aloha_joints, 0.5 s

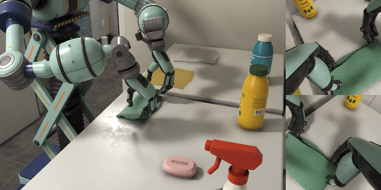R joints 43 49 -35 93 66 -85 21, 549 -309 52, -37 14 -92, 92 18 -34, 34, tips 15 22 124, 21 71 125, 4 71 125, -13 72 122. L joints 71 -3 -78 68 57 -77 65, 548 -163 54, -36 -15 -92, -93 16 34, 34, tips 15 -23 125, 21 -71 125, 4 -71 125, -13 -72 121. Torso joints 421. Camera 898 -1069 526, -35 81 -46, 92 39 -2
[1.246, -0.055, -1.360, 1.194, 0.994, -1.345, 1.143, 0.35, 0.015, -0.023, 0.125, 0.021, -0.071, 0.125, 0.004, -0.071, 0.125, -0.013, -0.072, 0.121, 0.746, 0.854, -0.608, 1.620, 1.144, -1.488, 0.358, 0.35, 0.015, 0.022, 0.124, 0.021, 0.071, 0.125, 0.004, 0.071, 0.125, -0.013, 0.072, 0.122, 0.421]

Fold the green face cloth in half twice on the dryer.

[1.323, 0.066, -1.379, 1.387, 1.023, -1.376, 1.093, 0.35, 0.015, -0.022, 0.124, 0.021, -0.071, 0.125, 0.004, -0.071, 0.125, -0.013, -0.072, 0.121, 0.791, 0.880, -0.617, 1.792, 1.023, -1.544, 0.533, 0.35, 0.015, 0.022, 0.124, 0.021, 0.071, 0.125, 0.004, 0.071, 0.125, -0.013, 0.072, 0.122, 0.420]
